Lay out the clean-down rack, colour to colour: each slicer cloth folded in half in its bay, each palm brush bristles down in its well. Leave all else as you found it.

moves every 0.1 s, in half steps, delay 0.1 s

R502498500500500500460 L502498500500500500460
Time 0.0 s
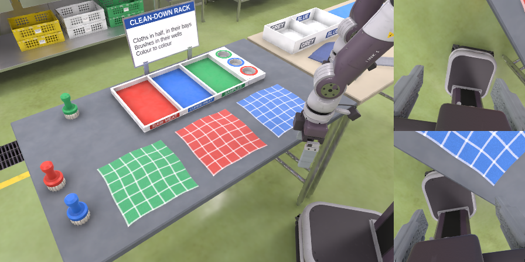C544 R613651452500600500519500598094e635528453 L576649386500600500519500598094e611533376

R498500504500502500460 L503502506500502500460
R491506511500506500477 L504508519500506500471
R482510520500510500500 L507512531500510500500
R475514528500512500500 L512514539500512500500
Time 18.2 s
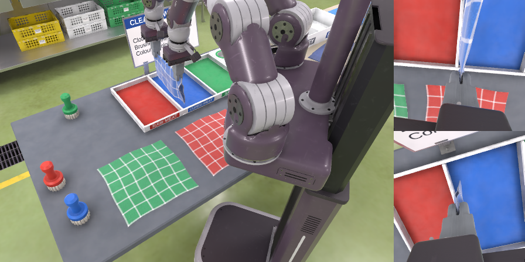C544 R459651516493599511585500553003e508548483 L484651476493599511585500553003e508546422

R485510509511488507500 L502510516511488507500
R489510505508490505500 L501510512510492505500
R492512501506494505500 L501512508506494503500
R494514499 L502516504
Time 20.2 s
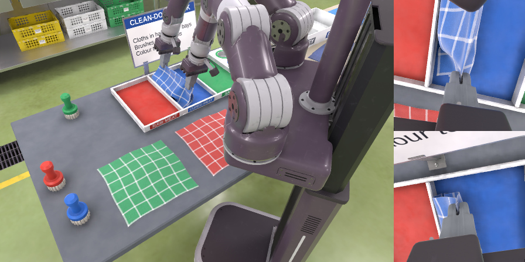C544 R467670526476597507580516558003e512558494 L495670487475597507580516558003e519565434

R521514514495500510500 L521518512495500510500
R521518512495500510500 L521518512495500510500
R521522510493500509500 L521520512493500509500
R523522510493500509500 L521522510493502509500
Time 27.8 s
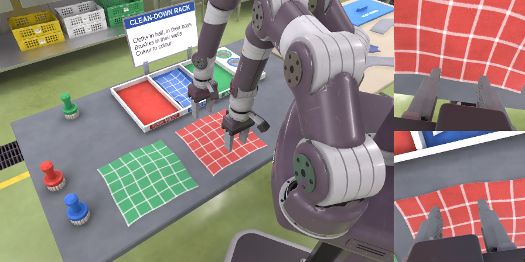C544 R508676454500600500582500557050e531554442 L535676414500600500582500557051e542555388

hold
hold
hold
hold
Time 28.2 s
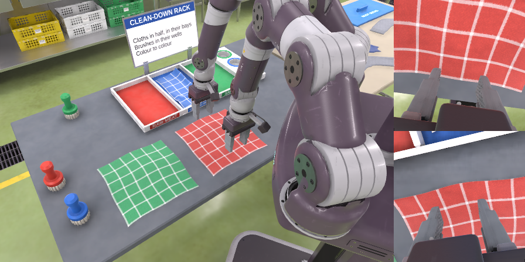C544 R507677455500600500582500557050e531554442 L535676416500600500582500557051e542555387

hold
hold
hold
hold
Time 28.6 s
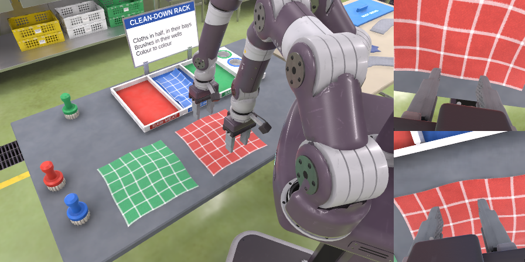C544 R508676455500600500582500557050e531554442 L535676415500600500582500557051e542555387

hold
R502506496 L500506498
R502514498 L500514498
R500520500 L500520498
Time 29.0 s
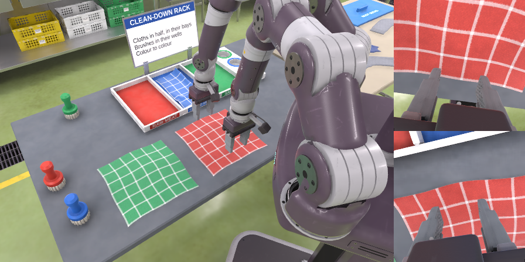C544 R508678455500600500582500557050e530556442 L535678415500600500582500557051e542556388

R500524500 L500524498
R502524500 L500526496
R502520500 L500524496
R500518498 L500520496
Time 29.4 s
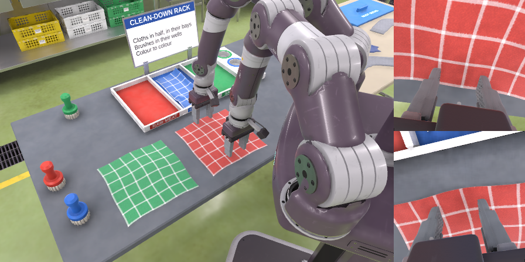C544 R508683455500600500582500557050e529560443 L535683415500600500582500557051e541561390

R500516498 L500516498
R500512498 L498512500
R500508498 L498508498
R502504498 L500506496
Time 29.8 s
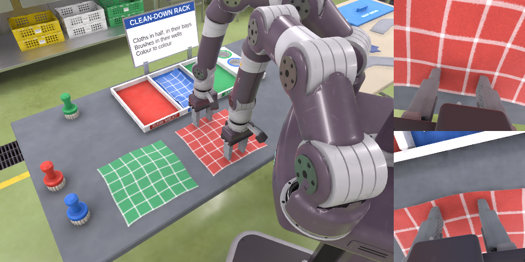C544 R507687455500600500582500557050e528563444 L534686415500600500582500557051e540564391

R502502498 L502504496
R502502498 L502502498
R500502498 L502502500
hold
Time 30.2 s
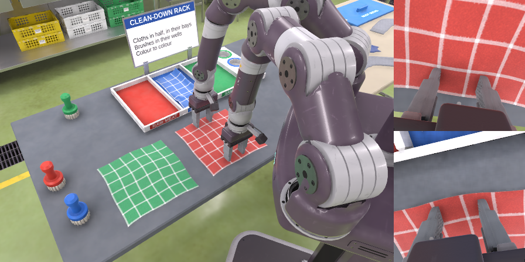C544 R508687455500600500582500557050e528564444 L534687415500600500582500557050e540565391

hold
R500500498500500500497 L502502500500500500497
R500500498500500500496
L502502498500500500497
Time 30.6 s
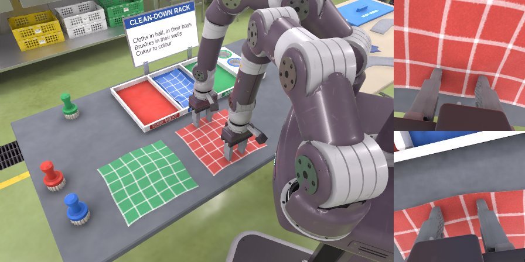C544 R508687455500600500582500557046e528564444 L535687415500600500582500557047e541565391

R500500498500500500497
L500502498500500500497
R502500498500502500497
L500502498500500500497
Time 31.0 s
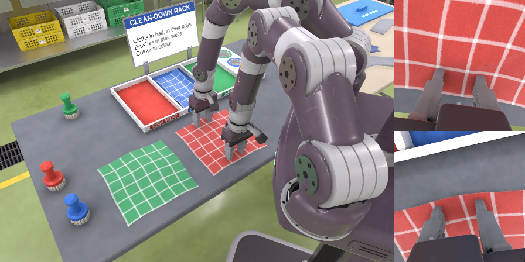C544 R508687455500600500582500557041e528564444 L535687415500600500583500557042e541565391

R500500498500500500497
L500502496502500500497
R500500498500500500497
L500502496500500500497
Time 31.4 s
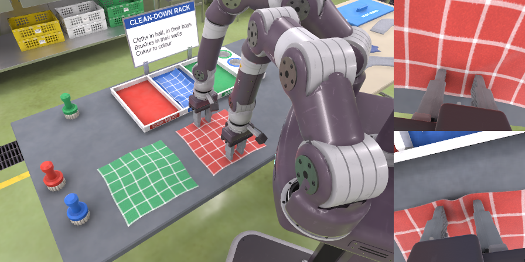C544 R508687455500600500582500557035e528564444 L535687415500600500583500557037e540565391

R500500498500500500497
L502502498500500500497
R502500498500500500497
L500502498500500500497
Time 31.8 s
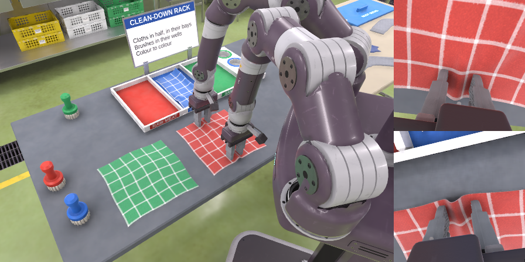C544 R507687455500600500582500557030e528564444 L534687415500600500583500556031e540565391

R502500498500500500497
L502502498500500500497
R500500498500500500497
L500502496500500500497
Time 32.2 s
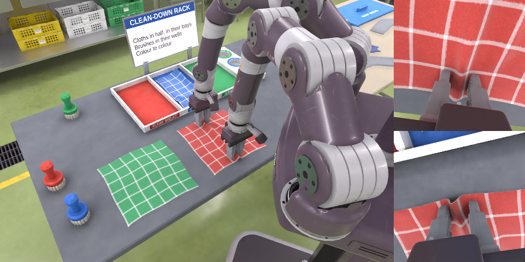C544 R508687455500600500582500557024e528564444 L534687415500600500583500556026e541565391

R500500498500500500497
L502502496500500500497
R500500498500500500497
L500502498500500500497
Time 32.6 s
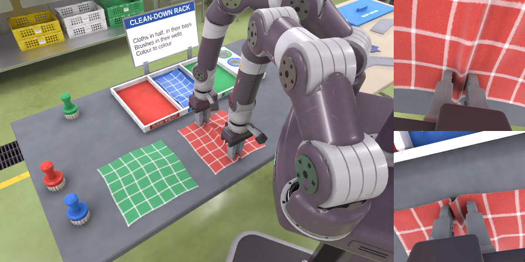C544 R508687455500600500582500557019e528564444 L535687415500600500583500556021e541565391

R502500498500500500497
L500502496500500500497
R500500498500500500497
L502502496500500500497
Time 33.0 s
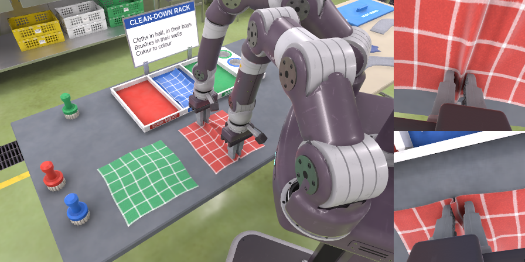C544 R508687455500600500582500557013e528564444 L534687415500600500583500556016e540565391

R500500498500500500497
L500502496500500500497
R502500498500500500497
L502502498500500500497
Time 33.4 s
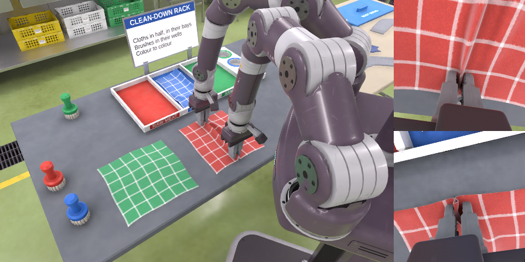C544 R508687455500600500582500557006e528564444 L534687415500600500583500556010e540565391

R500502498500500500497
L500502498500500500497
hold
hold
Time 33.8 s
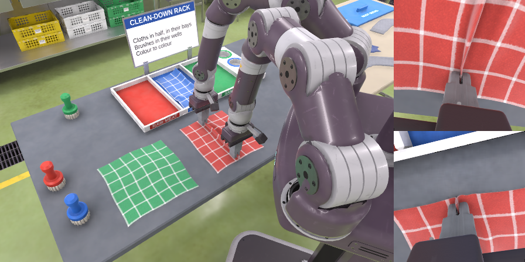C544 R508687455500600500582500557003e528564444 L535687415500600500583500556002e540565391

hold
R500502498500500500508
L500502496500500500508
hold
hold
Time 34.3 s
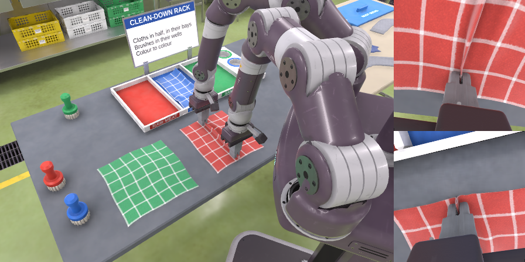C544 R508687455500600500582500557003e528564444 L534687415500600500583500556003e540565391

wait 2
R500498500500500500505 L500498498500500500505
R500494500 L500496498
R500490498500500500505 L500490498
R500486496 L500486498
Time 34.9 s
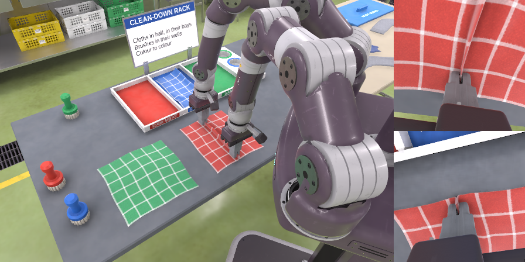C544 R508686455500600500582500557003e528563444 L534686416500600500583500557002e540564390

R502482496 L502484496
R500482498 L502482496
R500478498 L502478498
R500474498 L502474500
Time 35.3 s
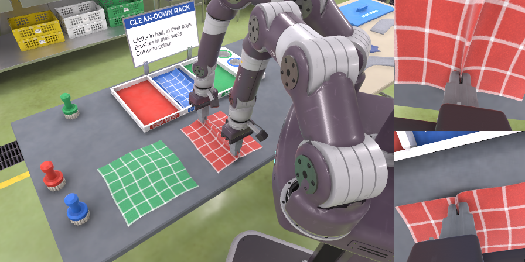C544 R508683455500600500582500557003e529560443 L534683415500600500583500556002e541561389

R498468498 L502468498
R498462498 L502462496
R498454498 L502456496
R500452498 L500452496
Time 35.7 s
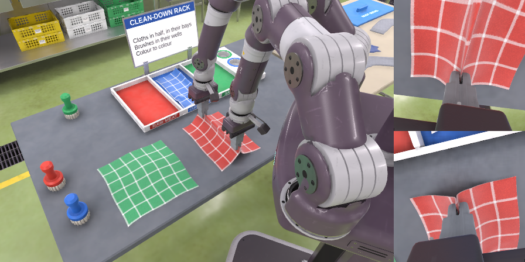C544 R507675455500600500582500557003e531553442 L535675415500600500583500556002e542554387

R500450498 L500450498
R502448500 L500446500
R502448500 L500444500
R502450500 L500444498
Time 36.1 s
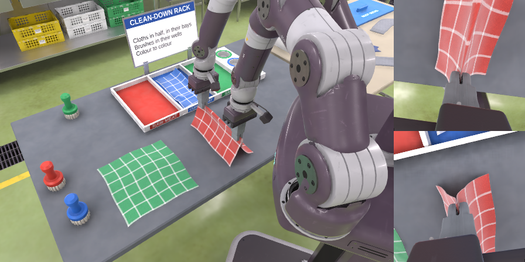C544 R507664455500600500582500557003e536545440 L534663416500600500583500556002e543545382

R500450498 L500446496
R498452496 L502450498
R498452496 L500454498
R500456496 L498460496
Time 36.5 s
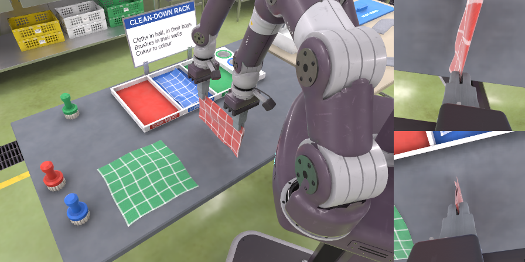C544 R507654455500600500582500557003e540537437 L534653416500600500583500556002e544538377

R500462498 L500466498
R500468498 L500472498
R502478500 L502480498
R502486500 L502486498
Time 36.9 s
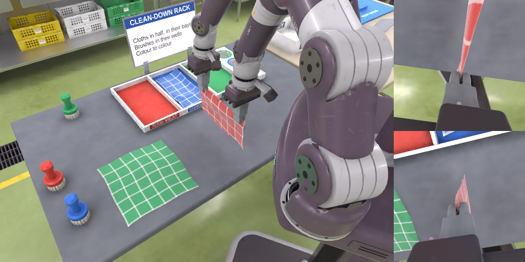C544 R507647455500600500582500557003e543533436 L534647415500600500583500557002e544534374

hold
hold
hold
hold
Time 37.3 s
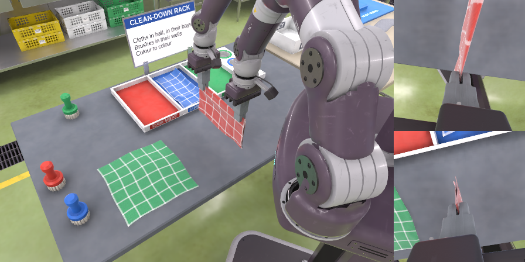C544 R507647455500600500582500557003e543533436 L534646416500600500583500556002e544534374

hold
B503499500
B513497500
B526494500
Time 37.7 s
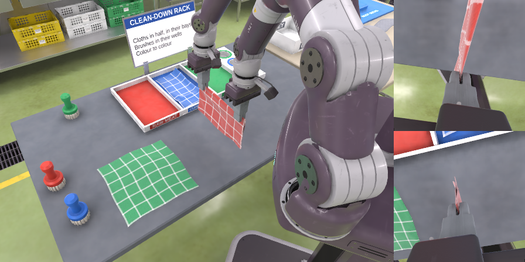C544 R506646456500600500582500557003e541533437 L533646416500600500583500556002e542534376

B539490500
B549487500
B555486500
B557486500
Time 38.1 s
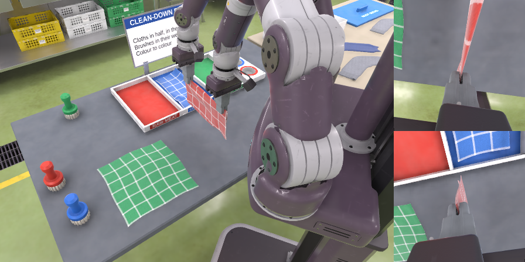C544 R489647469500600500582500557003e525533449 L516646429500600500582500557002e526534387

B555486500
B549488500
B540490500
B529493500
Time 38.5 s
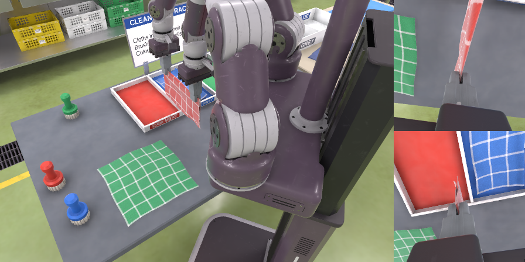C544 R470647481500600499582500557003e507533461 L497646441501600500583500556002e508533399

B516496500
hold
hold
hold
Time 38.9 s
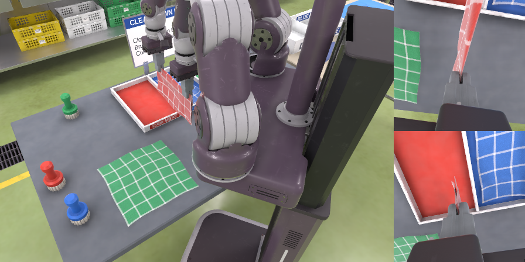C544 R468646483500600500582500557003e504532463 L495646443500600500583500556002e505533402

hold
L496500500500500500500
hold
L502498496
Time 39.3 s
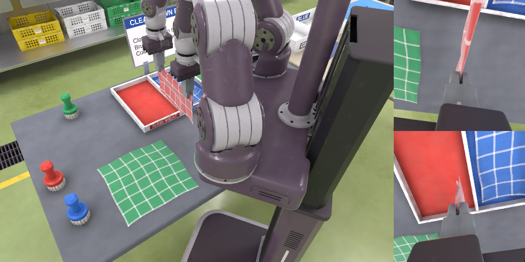C544 R467647483500600499582500557003e503533463 L494646443500600500583500556002e505533402

hold
hold
hold
hold
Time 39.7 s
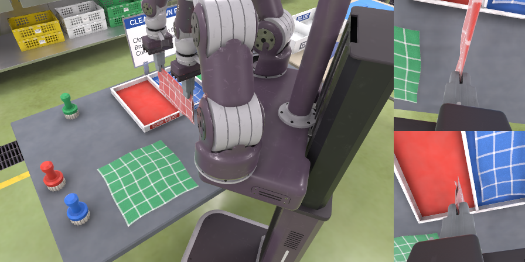C544 R468647483500600500582500557003e503533463 L495646443500600500583500556002e505533402

hold
R486498501502500502500 L486500503502500500500
R467498505504500502500 L469500507504500502500
R451500509506498503500 L455500512504500504500
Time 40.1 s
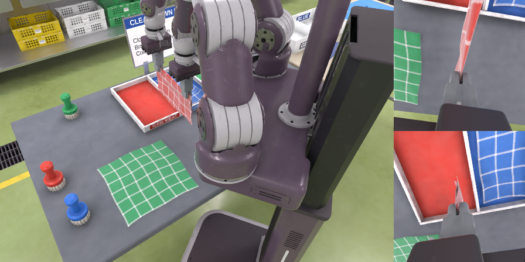C544 R464647484499600501582500557003e502534463 L491646444500600501583500556002e503534402

R441504512506498505500 L446502513506498505500
R434504516505500507500 L438504514506498505500
R432502515507500507500 L434502516508498505500
R432500517507498507500 L432502515508500505500
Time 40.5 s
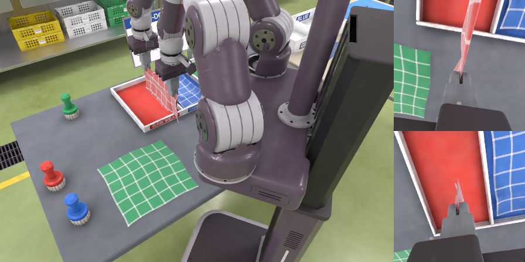C544 R450648487497600504582500557003e496540464 L478647448497600505582500557002e497537403

R432502519508498505500 L432502513507500507500
R430504519507498507500 L432504515507498507500
R430506519507498507500 L434504518505498507500
R434506516507500507500 L438506516506498505500
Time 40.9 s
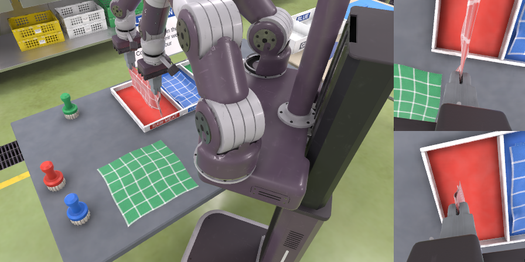C544 R435649492494599509581500558003e489548465 L463648452493599510581500558002e490541404

R439506512507500507500 L444510515506498505500
R449506509508498505500 L453512511506500505500
R459508506506498505500 L461512510506500505500
R472508503 L471508507
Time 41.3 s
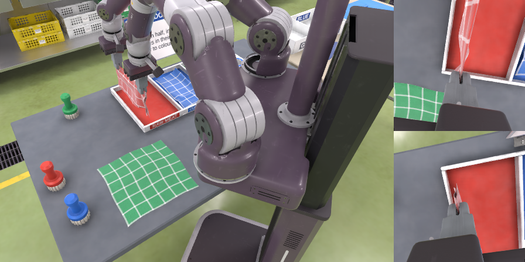C544 R424651494491599513581500559003e484557464 L453651455491599513581500558002e484546405

R484508500504500502500 L482508502
R494510499 L492508499
R498514498 L498512498
R500520498 L500518496
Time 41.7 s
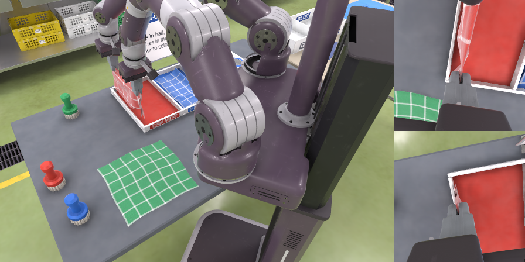C544 R421654494490599514581500559003e482560464 L450654456490599514581500559002e482548406

R500524496 L500524496
R500522496 L500524496
R502518498500500502500 L500520498
R508514501 L504514500500500502500
